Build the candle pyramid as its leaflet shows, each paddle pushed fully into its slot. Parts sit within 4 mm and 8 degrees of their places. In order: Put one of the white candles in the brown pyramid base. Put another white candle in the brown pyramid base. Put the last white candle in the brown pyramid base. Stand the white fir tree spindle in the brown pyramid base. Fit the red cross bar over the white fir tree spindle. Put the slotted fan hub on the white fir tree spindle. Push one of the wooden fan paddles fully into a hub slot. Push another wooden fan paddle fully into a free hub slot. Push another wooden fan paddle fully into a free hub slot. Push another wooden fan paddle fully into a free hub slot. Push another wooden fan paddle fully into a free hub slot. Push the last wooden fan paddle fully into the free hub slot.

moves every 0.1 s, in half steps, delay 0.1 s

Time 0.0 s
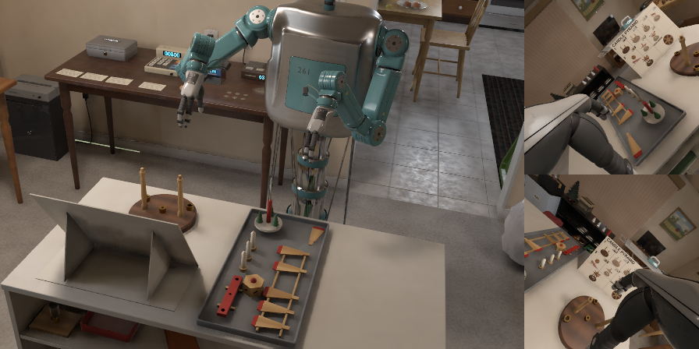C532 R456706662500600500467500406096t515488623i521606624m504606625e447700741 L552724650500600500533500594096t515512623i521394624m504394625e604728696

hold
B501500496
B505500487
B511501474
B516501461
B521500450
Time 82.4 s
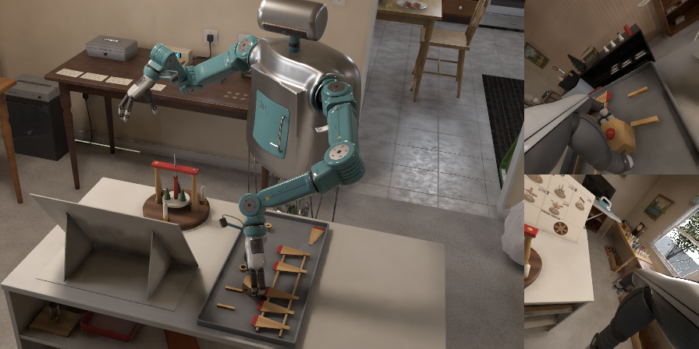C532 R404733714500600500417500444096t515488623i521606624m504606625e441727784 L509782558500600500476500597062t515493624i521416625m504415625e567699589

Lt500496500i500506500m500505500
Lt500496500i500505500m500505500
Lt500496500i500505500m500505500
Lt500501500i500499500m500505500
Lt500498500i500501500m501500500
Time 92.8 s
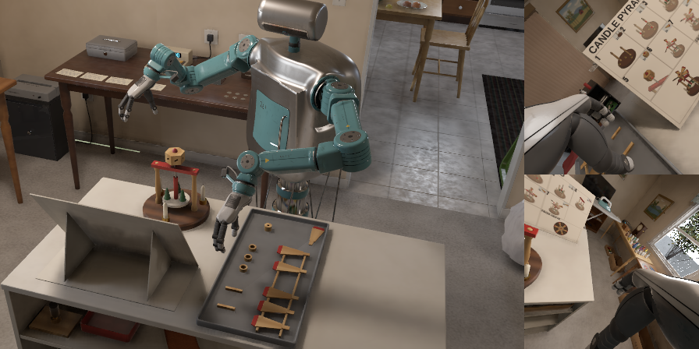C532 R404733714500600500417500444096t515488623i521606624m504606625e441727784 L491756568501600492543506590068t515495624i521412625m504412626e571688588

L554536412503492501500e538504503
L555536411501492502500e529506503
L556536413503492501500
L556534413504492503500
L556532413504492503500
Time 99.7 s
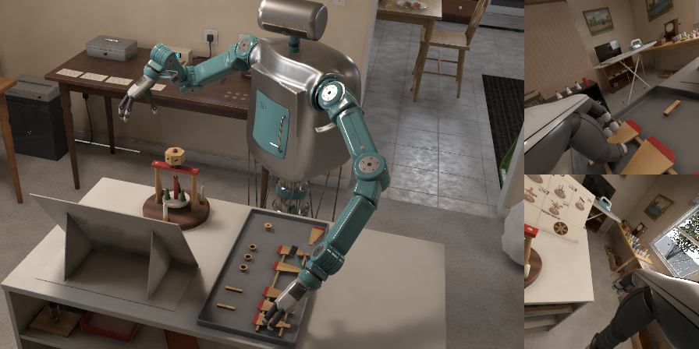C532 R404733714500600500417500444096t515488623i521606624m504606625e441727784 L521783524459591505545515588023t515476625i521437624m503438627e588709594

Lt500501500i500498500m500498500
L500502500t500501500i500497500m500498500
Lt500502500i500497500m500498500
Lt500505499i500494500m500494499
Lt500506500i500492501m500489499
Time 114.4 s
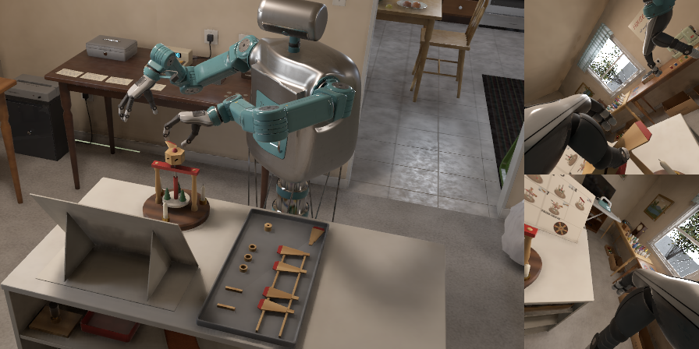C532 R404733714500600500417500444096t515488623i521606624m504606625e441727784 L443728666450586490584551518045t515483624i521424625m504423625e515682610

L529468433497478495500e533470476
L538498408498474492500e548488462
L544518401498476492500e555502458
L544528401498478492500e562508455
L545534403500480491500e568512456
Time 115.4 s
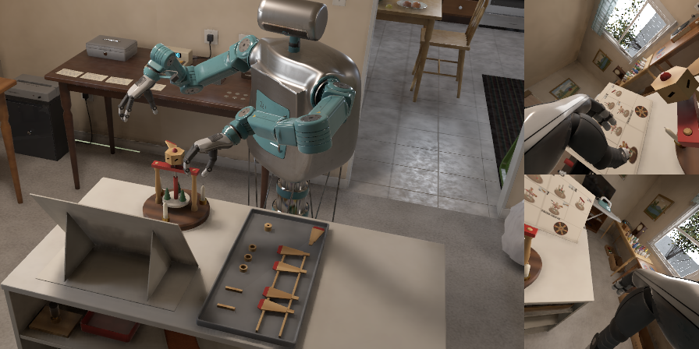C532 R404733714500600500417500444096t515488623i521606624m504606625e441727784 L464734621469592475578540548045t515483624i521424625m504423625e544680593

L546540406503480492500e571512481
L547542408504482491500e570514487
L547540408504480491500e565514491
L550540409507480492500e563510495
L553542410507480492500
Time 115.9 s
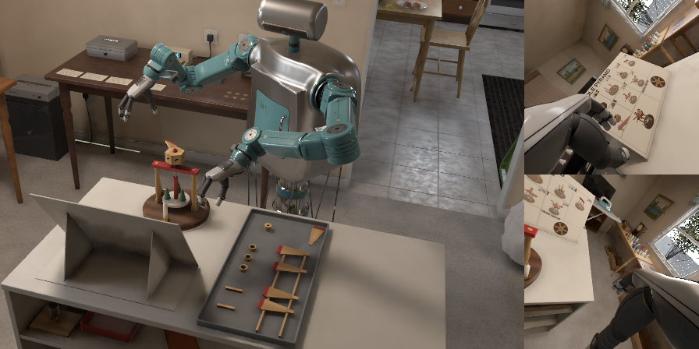C532 R404732714500600500417500444096t515488623i521606624m504606625e441727784 L477744597481595474571532563045t515483624i521424625m504423625e562684589

L553540410507480492500
L553540410508480494500
L555540411510478493500
L559540413510478493500e540502504
L560538415511478495500
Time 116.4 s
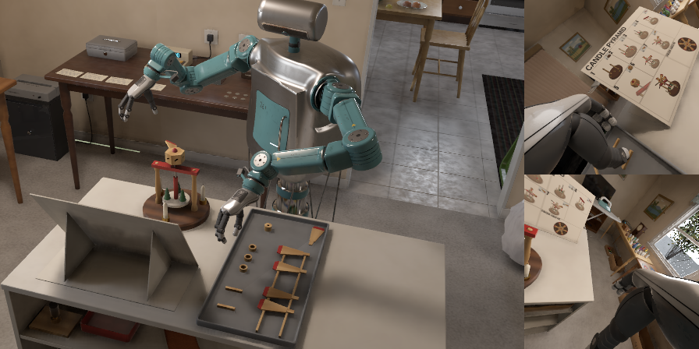C532 R404732714500600500417500444096t515488623i521606624m504606625e440728784 L492755574492597479560521577045t515483624i521424625m504423625e577687589

L562538414512480496500
L567540416513480495500
L570540417513478495500
L569536420514478497500
L571536423513478500500
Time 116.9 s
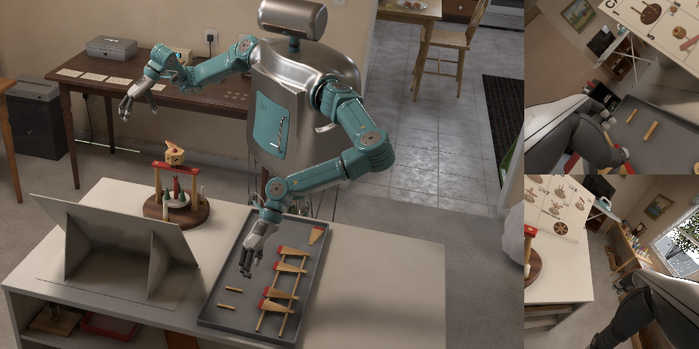C532 R404733714500600500417500444096t515488623i521606624m504606625e440728784 L509766552499600490544509589045t515483624i521424625m504423625e586689590

L566530432512482501500e510500502
L554524448509486500500
L534514465506490499500
L517508485
hold
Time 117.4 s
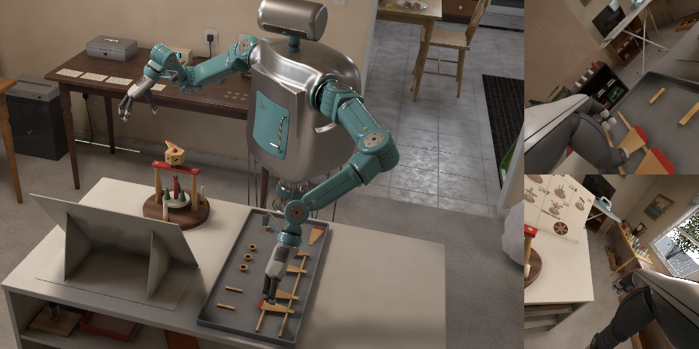C532 R404733714500600500417500444096t515488623i521606624m504606625e440728784 L523772539499600499532501595045t515483624i521424625m504423625e589689591

hold
hold
L500502500
hold
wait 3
L500522500500502500500t500499500i500501500m500501500
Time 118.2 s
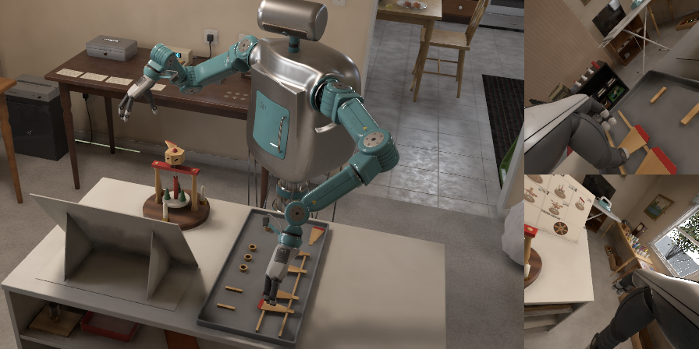C532 R404733714500600500417500444096t515488623i521606624m504606625e440728784 L523773539500600499532501595045t515483624i521424625m504423625e589689591

L501544502500504500500t500494500i500504500m500502500
L501550502t500499501i500501500m500501500
L500542500t500496500i500503500m500502500
L500532500t500501500i501500500
L500524500
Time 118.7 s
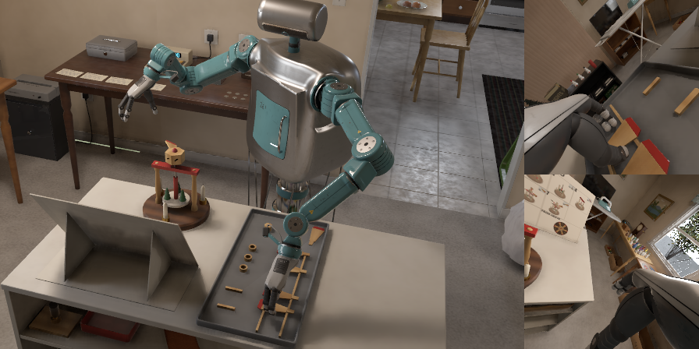C532 R404733714500600500417500444096t515488623i521606624m504606625e440728784 L523782539500600499534501594039t515479624i521426625m504425625e585692590

L500514500i500499500
hold
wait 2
Lt500496500i500505500m500505500
hold
Lt500496500i500505500m500505500
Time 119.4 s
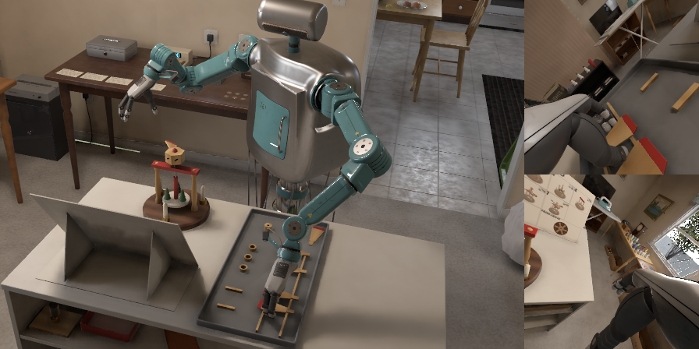C532 R404733714500600500417500444096t515488623i521606624m504606625e440728784 L523785539500600499534501594038t515480624i521427625m504427625e583693590

Lt500496500i500505500m500505500
Lt500501500i500501500m500505500
Lm500505500
Lm500505500
Lt500499500i500502500m500501500
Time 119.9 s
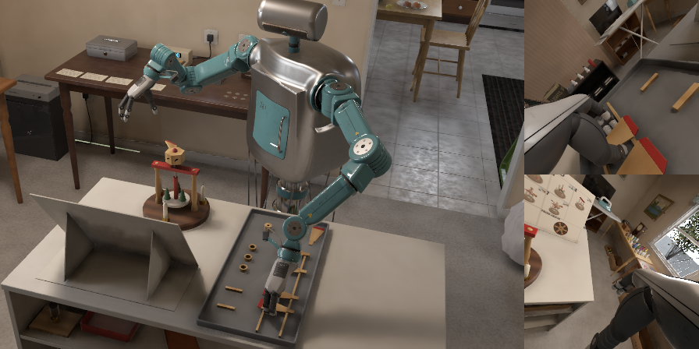C532 R404733714500600500417500444096t515488623i521606624m504606625e440728784 L523785539500600499534501594030t515478624i521431626m504434626e584693590

Lt500494499i500504499m500500499
Lt500492499i500505499m500500499
L500496500t500494499i500503499
L500490500t501494499i500504499
L500482500t501493499m500502499
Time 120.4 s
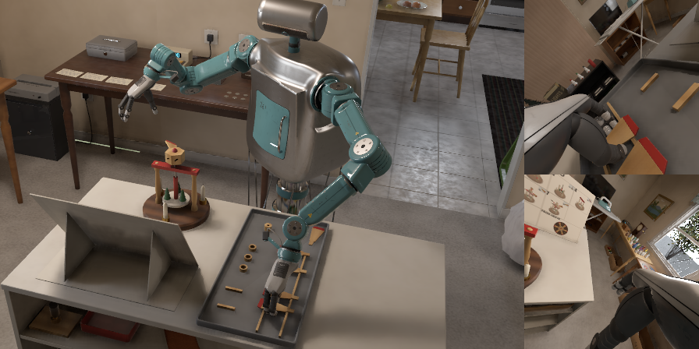C532 R404733714500600500417500444096t515488623i521606624m504606625e440728784 L523785539500600499534501594028t515477624i521432625m504435625e584693590

L500472500
L500464500t501492499i500505499m500503499
L500460500
L497468499i499506499
L500482500
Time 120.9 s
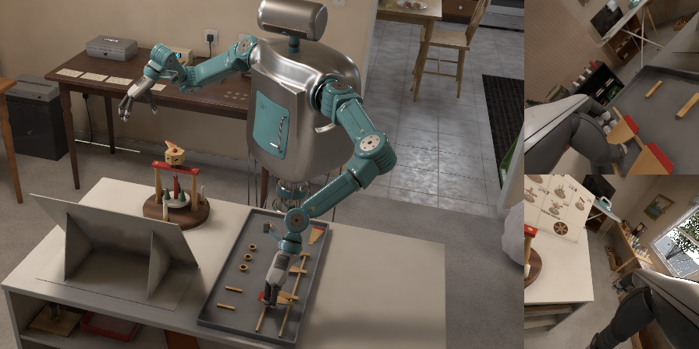C532 R404733714500600500417500444096t515488623i521606624m504606625e440728784 L523777539500600499534501594027t515476624i521432625m504436625e588691591

L500494500
Lt501491498
hold
hold
L479494515501516502500i500506498
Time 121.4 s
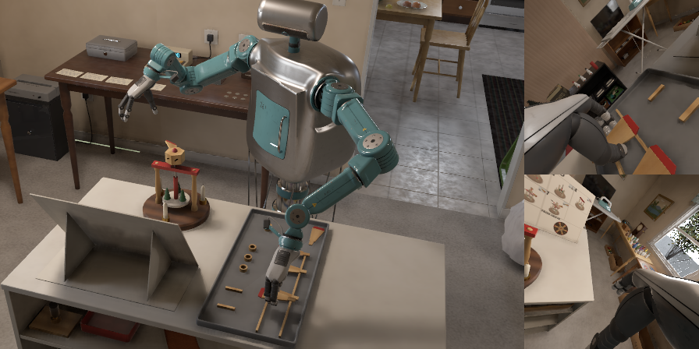C532 R404733714500600500417500444096t515488623i521606624m504606625e440728784 L523775539500600499534501594027t515476624i521433625m504436625e589690591

L453488531504534503500t501491498i500507498
L434480547505550504500
L424476557504560507500t501490498
L423474564504564507500
L428472566504564507500t500494499i500503500m500503500
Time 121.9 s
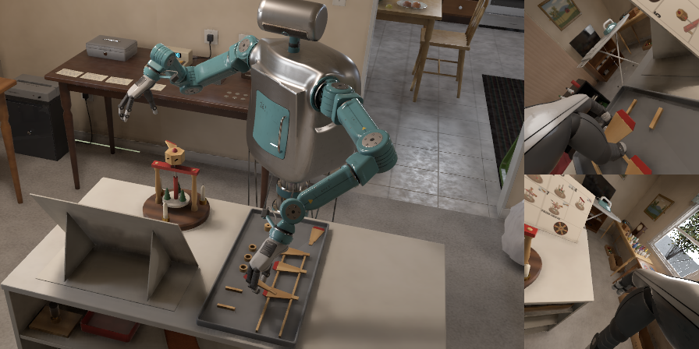C532 R404733714500600500417500444096t515488623i521606624m504606625e440728784 L511771548497600502562500578018t516471623i521438624m504437624e587689591

L434472568504564507500i500502500m500503500
L437472570502566508500t499503502i501499502m500502501
L443470572503566510500t499502502i501500501m500503501
L448470574503566510500t499500502i500501501m500503501
L453470576505564509500t500497500i500504500m500505500
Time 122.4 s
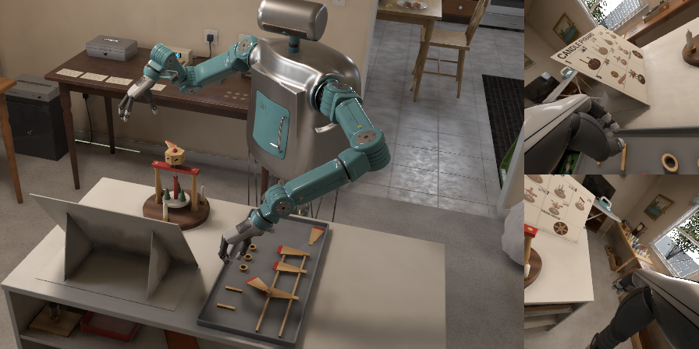C532 R404733714500600500417500444096t515488623i521606624m504606625e440728784 L493764566493600507595505531013t516468624i521439625m504441625e582688589

L456470577505564509500t500495500i500504500m500505500
L461470576505566511500t500495500i500505500m500505500
L465470576506566512500i500505500m500505500e458510497
L469470579506564512500t500496500i500505500m500503500
L469468579506564512500t500495500i500505500
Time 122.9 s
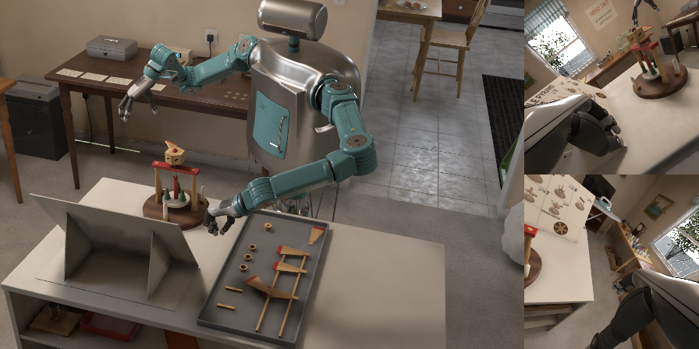C532 R404733714500600500417500444096t515488623i521606624m504606625e440728784 L482756586491598516596513474001t515462624i521445625m504448626e574691589

L474470581507564510500i500503500
L476470580507564510500t500497499i500503499m500501499
L479470581508564512500t500493498i499506498m500502499
L479470581510564511500t501489496i499508497m500503498e425504512
L479472583511564508500m500503499e417502518
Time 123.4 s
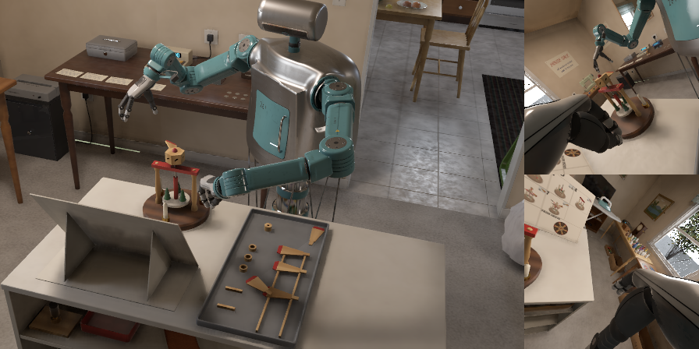C532 R404733714500600500417500444096t515488623i521606624m504606625e441727784 L475747607492596527564525427000t515459624i521449626m504450625e559694589

L479472583511564508500e414504524
L482472583512564510500e414514530
L482472583512562510500t501492497e414520538
L482472583513562507500e407514548
L483474581513560507500e407504555
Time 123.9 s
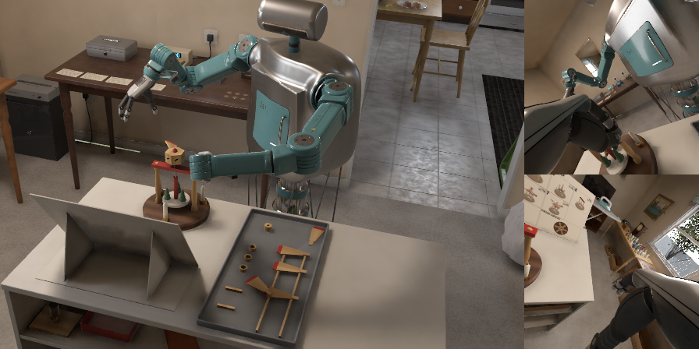C532 R404733714500600500417500444096t515488623i521606624m504606625e441727784 L470740629503593538512537408000t515458624i521449626m504451625e537697596

L484476569510550506500t502491497e419498553
L489482553508538503500e438498545
L495490530505522502500
L497498511503510501500
L498500501500502500500
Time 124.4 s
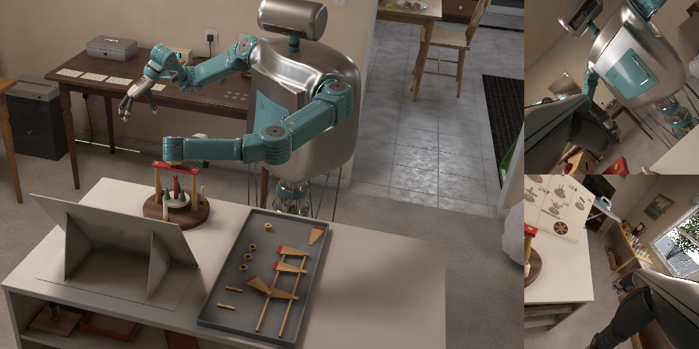C532 R404733715500600500417500444096t515488623i521606624m504606625e440728784 L467734645515589542474545414000t515458624i521450626m504451625e519697607

hold
hold
hold
hold
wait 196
L518510486496500502500t501492497i499506497m500501499
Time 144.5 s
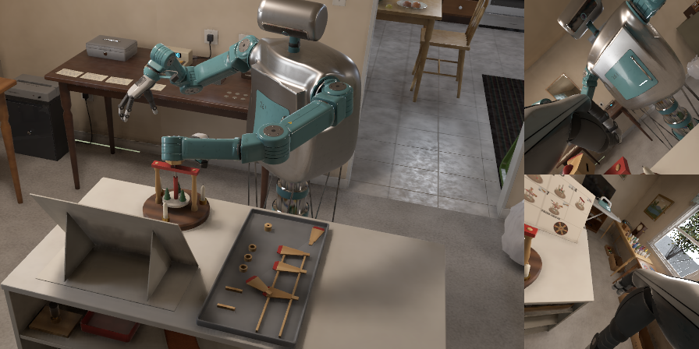C532 R404733714500600500417500444096t515488623i521606624m504606625e440728784 L467734645515589542473545415000t515458624i521450626m504451625e519697608

L537520467493500504500t501501500i500497500m500493501
L557530448489498505500t500516500i501484501m499480502
L566536439488498506500t500524501i501477500m499477501e572500452
L570538435487500505500i500480499m501485499e575498457
L571538432487500505500t500512500i499488499m501490499e573498463
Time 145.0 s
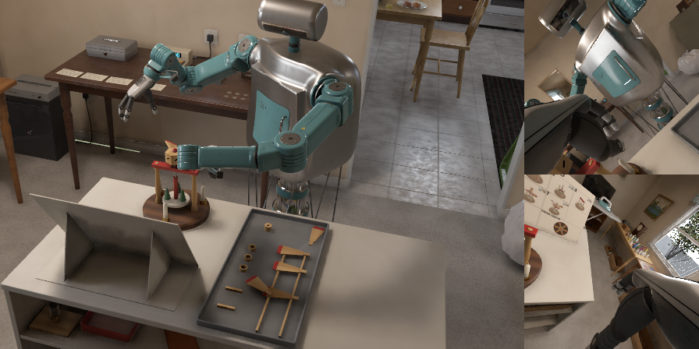C532 R404733714500600500417500444096t515488623i521606624m504606625e441727784 L479741634511593534472536411028t515474625i522432626m503432626e530698599

L571540432487500505500e571500468
L571540432487500505500e569500473
L571538432487500505500e570498478
L571538432488500504500
L571540432488502504500
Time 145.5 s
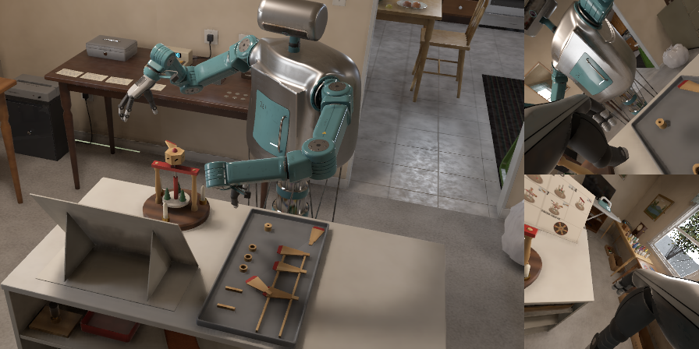C532 R404733714500600500417500444096t515488623i521606624m504606625e441727784 L498752616507597523471524407042t515482624i521425625m504425625e550698591

L569540433487502505500
L569538433486502503500
L571538432486500503500
L571540432487500505500e555492497
L571540432487502505500
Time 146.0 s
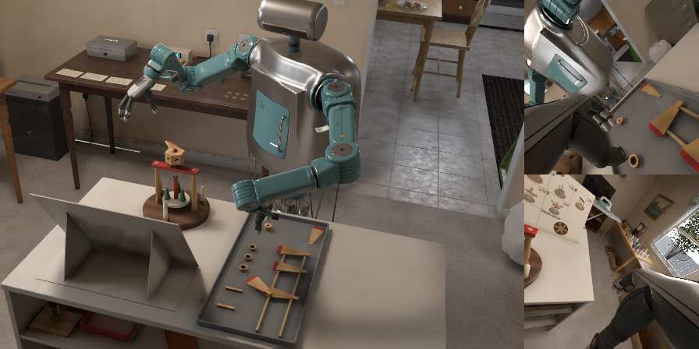C532 R404733714500600500417500444096t515488623i521606624m504606625e441727784 L516762598503599512470512405042t515482624i521425625m504425625e566698589

L569538433487502505500
L566538437488500504500
L554530448490500503500
L539522462492500502500
L521512480
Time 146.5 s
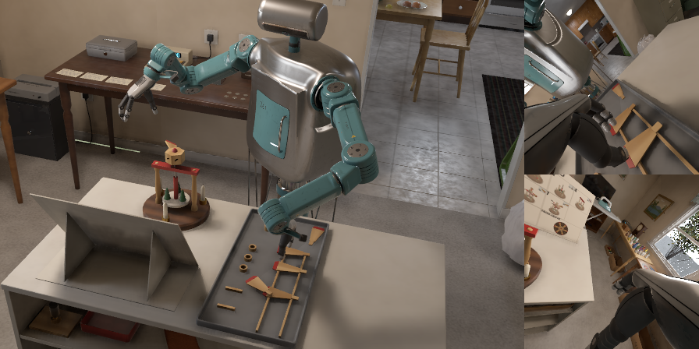C532 R404733714500600500417500444096t515488623i521606624m504606625e441727784 L532771582499600502469502405042t515482624i521425625m504425625e577698590

L510504493
hold
hold
hold
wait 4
L499522498
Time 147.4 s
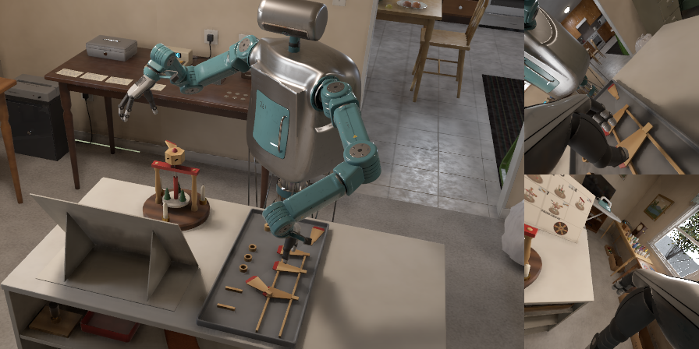C532 R404733714500600500417500444096t515488623i521606624m504606625e441727784 L535772580499600501469501405042t515482624i521425625m504425625e579698590

L497544495
L498552496499500498500
L497544499
L500534500
L500524500
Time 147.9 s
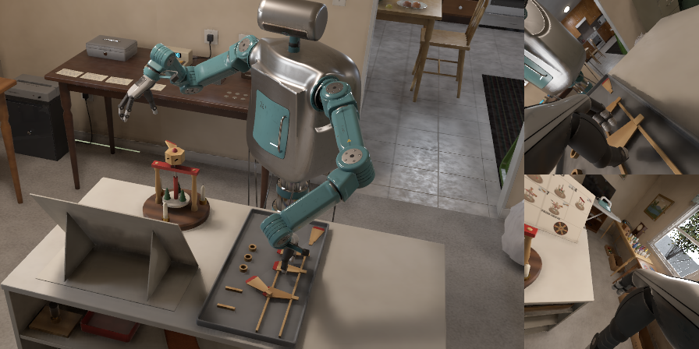C532 R404733714500600500417500444096t515488623i521606624m504606625e441727784 L534782580500600501469501405042t515482624i521425625m504425625e575702590

L500512500
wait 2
Lt500496500i500502500m500503500
Lt500493500i500504500m500505500
Lm500505500
Lt500495500i500504500m500505500
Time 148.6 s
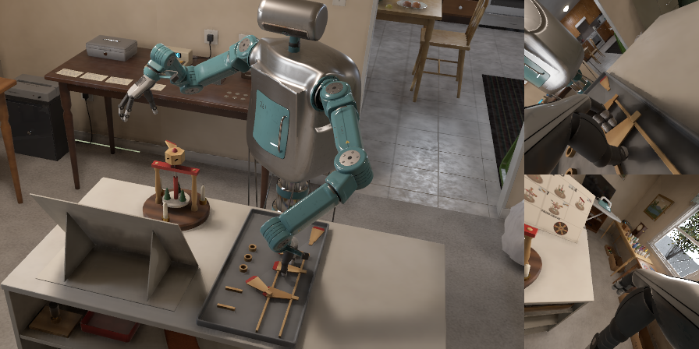C532 R404733714500600500417500444096t515488623i521606624m504606625e441727784 L534785580500600500469500405037t515479624i521426625m504427625e574704590

Lt500496500i500504500m500505500
Lt500501500i500504500m500499500
Li500504501m500499500
Lt500498499i500499500m500501499
Lt501493498i500501499m500504499
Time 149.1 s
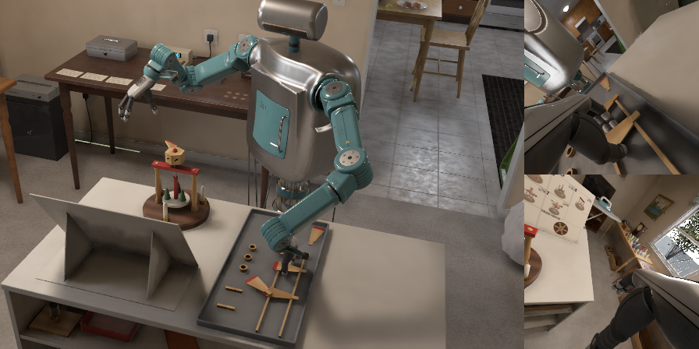C532 R404733714500600500417500444096t515488623i521606624m504606625e441727784 L534785580500600500469500405031t515477625i521432625m504429626e574704590

Lt501489498i500503499m500505499
Lt501488498i500506499m500505499
L500494500i500506499
L500486500t500490498
L500476500
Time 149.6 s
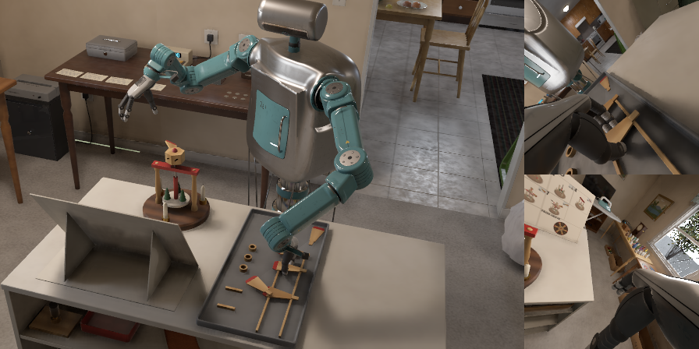C532 R404733714500600500417500444096t515488623i521606624m504606625e441727784 L534784580500600500469500405028t516474624i521432625m504430626e574703590

L500468500e510480497
L500462500e512478496
L500464500e510482497
L502476499
L500488500
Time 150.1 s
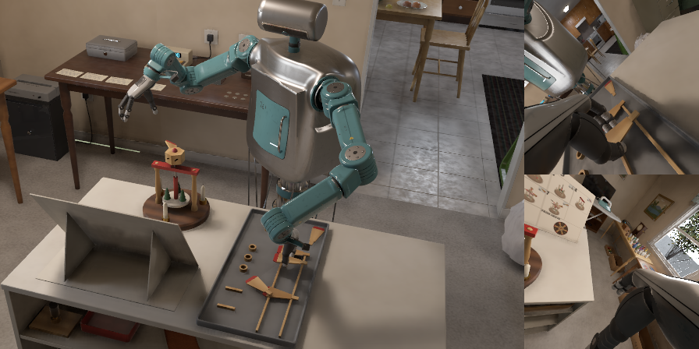C532 R404733714500600500417500444096t515488623i521606624m504606625e441728784 L534776580500600500469500405028t515474624i521432625m504430626e577699590

hold
hold
L500500500
hold
hold
L481492512496482497500
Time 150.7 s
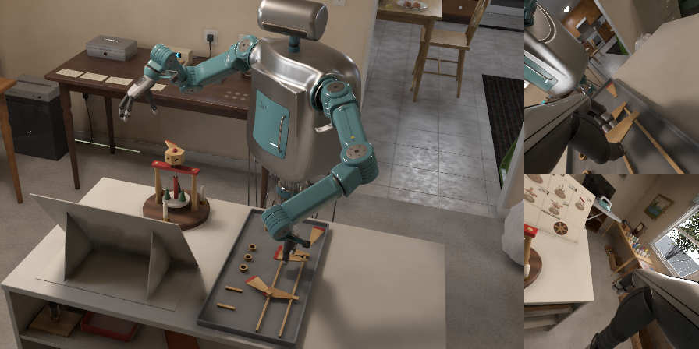C532 R404733714500600500417500444096t515488623i521606624m504606625e441727784 L534775580500600500469500405028t515474624i521432625m504430626e577699590

L462484526495464494500
L448476538491450491500
L441472544490442489500
L438472545490436489500
L440472544493436490500
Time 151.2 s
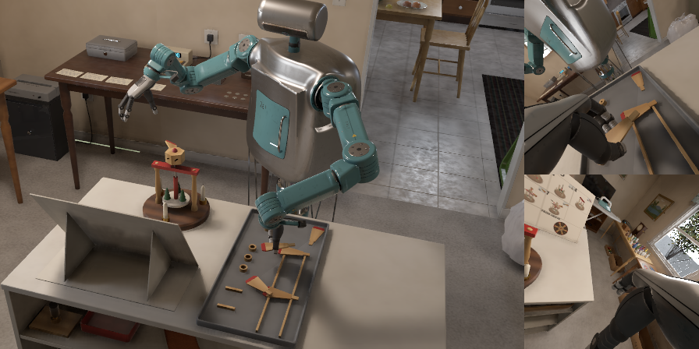C532 R404733714500600500417500444096t515488623i521606624m504606625e441727784 L523770588508600495507494400028t515474624i521432625m504430626e578697590

L442470545493436490500
L445470546493436490500e504480498
L447472545494436492500
L449472544495436491500
L451470545495436491500
